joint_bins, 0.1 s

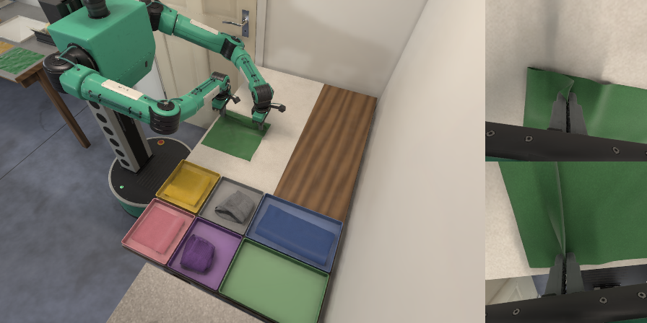R joints 80 -1 -103 88 80 -72 90, 478 156 33, -1 8 -100, 2 -100 -8, 3. L joints 64 24 -70 74 62 -94 47, 684 155 34, 0 7 -100, 1 -100 -7, 2. Torso joints 622. Base. Camera 1026 -761 1013, -27 55 -79, 90 43 0

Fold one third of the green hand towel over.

130 126 129 127 130 125 128 12 131 130 126 129 132 129 128 0 128 128 128 128
